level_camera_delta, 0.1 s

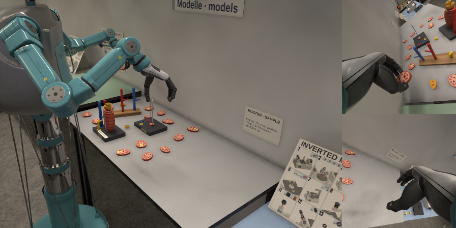R -44 392 1026, 0 100 0, 99 0 17, 65, tips 15 7 125, 21 87 126, 4 87 125. L -310 495 1859, 3 100 -1, -86 3 51, 31, tips 16 -22 124, 21 -68 125, 4 -69 125. Base. Camera 750, 0 41 91, 100 0 0

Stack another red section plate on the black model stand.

R499499502500500500501t500501500i500500500m500500500 L499501501500500500485t501487497i500509498m500504499 B518473544
